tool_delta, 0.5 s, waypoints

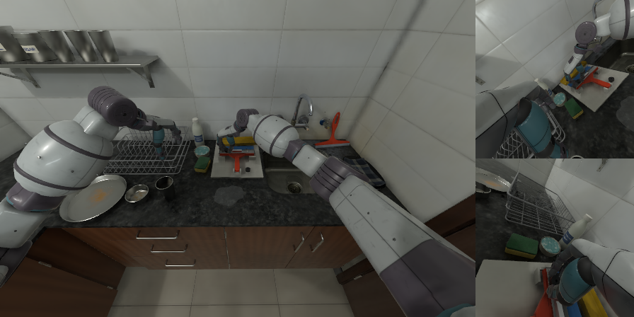R -63 573 712, 0 100 0, -85 0 52, 18, tips 22 40 153, 33 77 154, 9 79 155. L -276 401 509, 0 100 0, -26 0 -97, 87, tips 22 -5 153, 30 -111 155, 6 -112 154. Base. Head 0 42. Camera 644, 0 67 74, 100 0 0

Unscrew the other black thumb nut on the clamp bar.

R500500499500500549508t500495500i500505500m500506500 L500500500500500500499t500502500i500500500m500501500 B500500500
